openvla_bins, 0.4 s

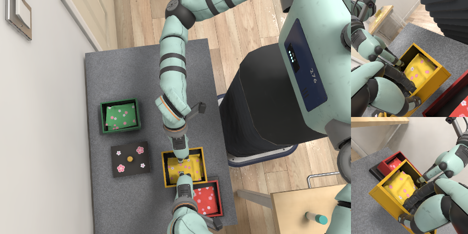R 21 101 815, 2 21 98, 10 97 -21, 0, tips 13 33 103, 18 45 104, 4 46 104. L 30 199 792, 1 20 98, 11 97 -20, 0, tips 14 -33 103, 18 -46 104, 4 -46 104. Base. Camera 918, -2 -21 -98

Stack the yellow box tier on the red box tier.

144 161 121 129 128 129 0 128 128 128 128 128 128 128 128 128 143 161 121 129 128 130 0 128 128 128 128 128 128 128 128 128 128 128 128
